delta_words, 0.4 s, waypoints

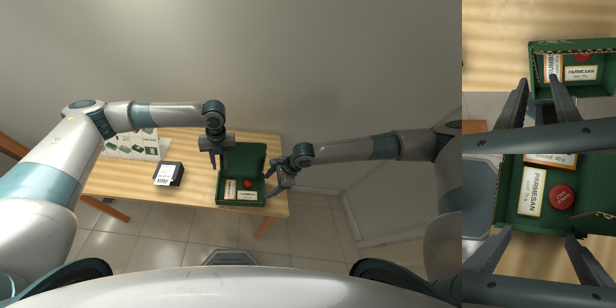R 172 668 328, -31 95 2, 5 0 100, 90. L -47 555 368, 2 100 -6, 100 -2 5, 36. Base. Head 0 52. Camera 1568, 0 79 61, 100 0 0

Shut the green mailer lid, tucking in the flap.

R right 2 down 8 cw 1 tipright 1 open 1 L left 5 up 46 near 3 tipaway 1 cw 14 tipright 6 close 1 B500500500 E500500
